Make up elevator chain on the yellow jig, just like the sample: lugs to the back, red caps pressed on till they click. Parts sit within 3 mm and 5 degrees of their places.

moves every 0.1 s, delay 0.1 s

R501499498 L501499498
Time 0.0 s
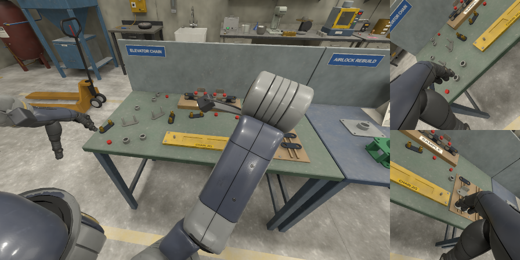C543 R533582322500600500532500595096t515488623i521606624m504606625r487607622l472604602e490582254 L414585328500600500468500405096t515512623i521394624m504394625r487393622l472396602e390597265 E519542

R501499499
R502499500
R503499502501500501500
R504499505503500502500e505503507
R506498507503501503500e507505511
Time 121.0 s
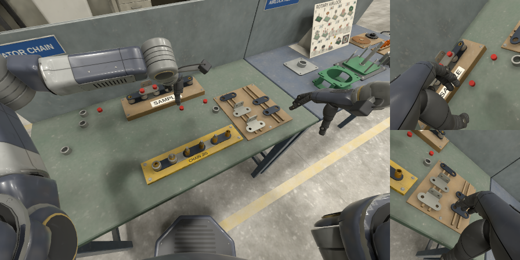C555 R593599330500600500457500590096t515488623i521606624m504606625r487607622l472604602e622589245 L486599357502600501503501400049t515485624i524422626m507421625r490460566l478461559e410544305 E500554

L484500495500495500500
L472501492500492500500
L463501489500489500500e479497484
L455501486500487500500e476495479
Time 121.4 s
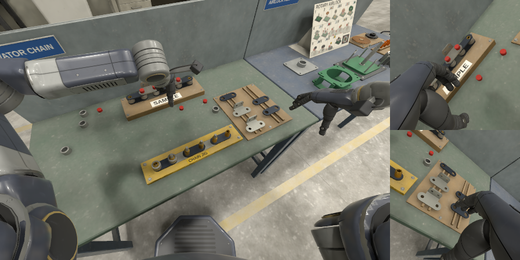C555 R593599330500600500457500590096t515488623i521606624m504606625r487607622l472604602e622589244 L478599355502600501512501401049t515485624i524422626m507421625r490460566l478461559e406544302 E500554

R499499499 L450501485500485501500e471499475
L448502485499485500500e472512475
L448502485499485500500e473513473
L448502485500484501500
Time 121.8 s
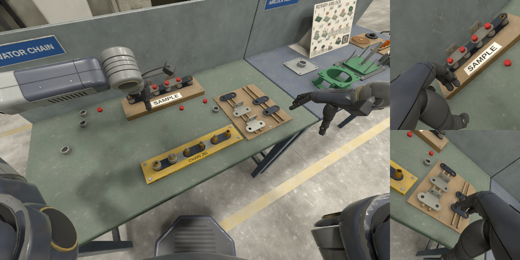C555 R593599330500600500457500590096t515488623i521606624m504606625r487607622l472604602e622589245 L456600349502600502534501406049t515485624i524422626m507421625r490460566l478461559e394545291 E500554

L448502485500484501500
L449501485499484500500e479502467
L449501484499485500500e482498465
L449501485500485501500e485498466
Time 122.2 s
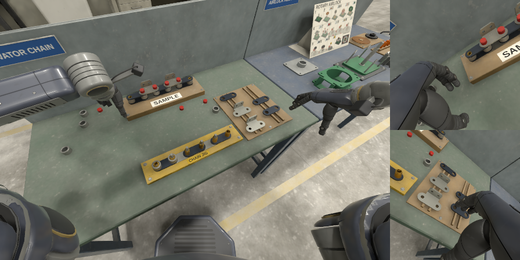C555 R593599330500600500457500590096t515488623i521606624m504606625r487607622l472604602e622589245 L431601342501600501558500419049t515485624i524422626m507421625r490460566l478461559e381547273 E500554

L448501485500484501500e487502467
L448501485499484500500e489502467
L449502485499485500500e492499468
L449502485499485501500
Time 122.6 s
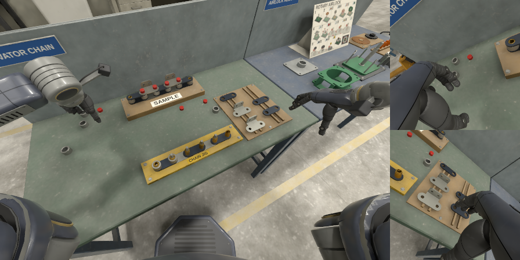C555 R593599330500600500457500590096t515488623i521606624m504606625r487607622l472604602e623589245 L408602335501600501576500435049t515485624i524422626m507421625r490460566l478461559e376547257 E500554

L449501485500484501500
L449504485500484500500e496503473
L450509485500485500500e498502477
L454515486500486501500
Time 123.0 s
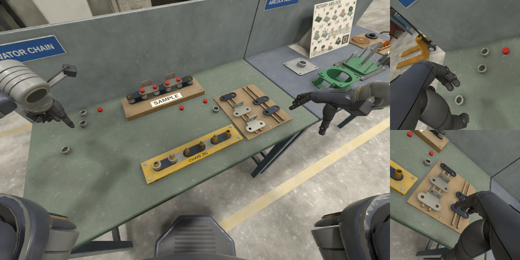C555 R593599330500600500457500590096t515488623i521606624m504606625r487607622l472604602e623589245 L388603330501600501588500452049t515485624i524422626m507421625r490460566l478461559e375548248 E500554

L459522488499487501500
L466531490500490500500
L474538492500492500500e498519494
L484540494500495501500e499520500
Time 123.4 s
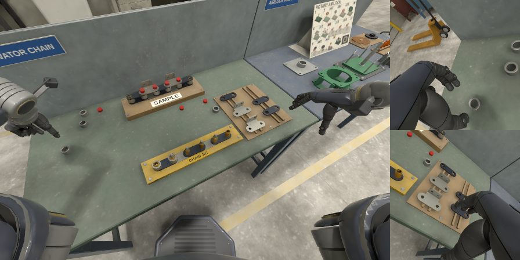C555 R593599331500600500457500590096t515488623i521606624m504606625r487607622l472604602e623589245 L372615325501600500595499468049t515485624i524422626m507421625r490460566l478461559e374554241 E500554

L492538497500497501500e500518502
L497530498
L499518499
L500509499
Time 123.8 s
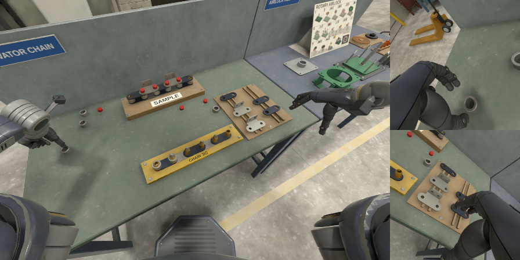C555 R593599330500600500457500590096t515488623i521606624m504606625r487607622l472604602e623589245 L368630324500600500596500472049t515485624i524422626m507421625r490460566l478461559e374561241 E500554

L501502499
hold
hold
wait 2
L499505499
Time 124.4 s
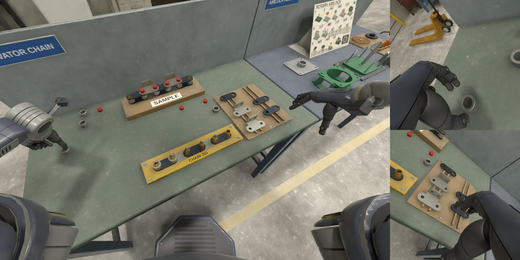C555 R593599330500600500457500590096t515488623i521606624m504606625r487607622l472604602e623589245 L368631324500600500596500472049t515485624i524422626m507421625r490460566l478461559e374563242 E500554

L499512499
L499519500
L499522500e501511504
L499518499e501508503
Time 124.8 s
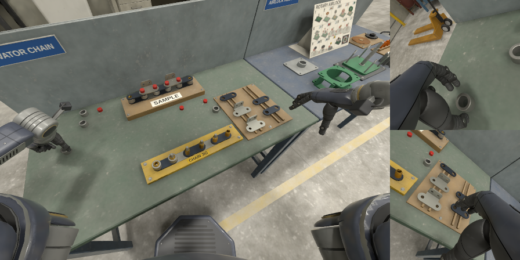C555 R593599330500600500457500590096t515488623i521606624m504606625r487607622l472604602e623589245 L368639325500600500596500472049t515485624i524422626m507421625r490460566l478461559e374567243 E500554

L500513498e501507502
L501506499e500502501
Le500501500
L500499499
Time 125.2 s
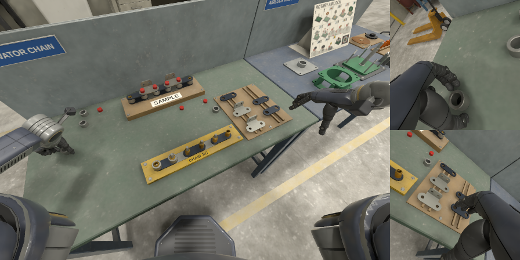C555 R593599330500600500457500590096t515488623i521606624m504606625r487607622l472604602e623589245 L368643325500600500596500472049t515485624i524422626m507421625r490460566l478461559e374569243 E500554

hold
Lt500496500i500505500m500504500
Lt500495500m500505500
Lt500495500i500505500m500505500
Lt500496500i500506500m500505500
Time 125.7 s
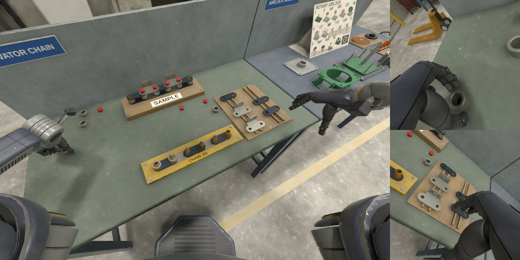C555 R593599330500600500457500590096t515488623i521606624m504606625r487607622l472604602e623589245 L367643324500600500596500472043t515483624i524425626m507424625r490460566l478461559e374569243 E500554

Lt500496500i500506500m500505500
Li500506500m500505500
Lt500496500i500506500m500505500
Lt500496500i500506500m500505500
